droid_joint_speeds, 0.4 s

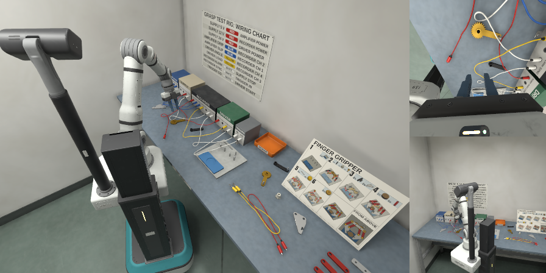R joints 28 23 115 -20 55 142, 405 -255 164, -30 -16 -94, 40 -92 2, 28. Torso joints 519. Base. Camera -780 -143 1015, 71 -19 -68, -25 -97 1

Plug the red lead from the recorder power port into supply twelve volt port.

[0.15, -0.21, 0.41, 0.31, -0.01, 0.73, 0.74, 0.000, 0.000, 0.000, 0.000]
